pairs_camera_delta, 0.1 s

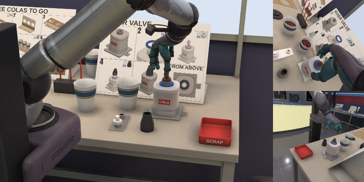R 80 -71 1486, -1 91 41, -43 -37 82, 58, tips 15 10 124, 23 83 125, 7 83 126, -10 40 66, -21 39 59. Base. Camera 724, 0 -91 -41

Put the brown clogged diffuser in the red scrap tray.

position x=+21 y=-11 z=+35 rotation rx=+0.1 ry=+0.1 rz=-0.2 grip=+1 thumb thumb_x=+0 thumb_y=-1 thumb_z=+1 index index_x=+0 index_y=+0 index_z=+0 middle middle_x=+0 middle_y=+0 middle_z=+0 little little_x=+0 little_y=+0 little_z=+0 | base forward=+0 left=+0 turn_left=+0.0
